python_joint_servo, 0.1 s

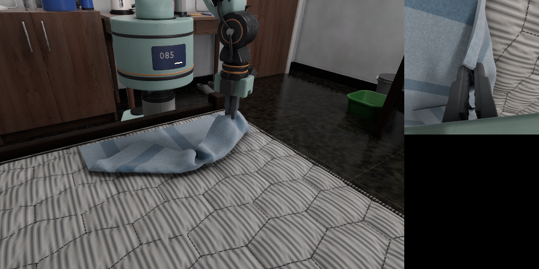R joints 21 65 26 92 -44 35 -87, 607 -32 613, -1 0 -100, 90 44 -1, 7. Torso joints 29. Camera 1078 -413 914, -74 46 -50, 52 86 2
arm.servo_j([0.375, 1.126, 0.454, 1.607, -0.775, 0.604, -1.518])
arm.gripper.move(0.007)
torso.move(0.029)

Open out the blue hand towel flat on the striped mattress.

arm.servo_j([0.325, 1.212, 0.505, 1.413, -0.757, 0.722, -1.614])
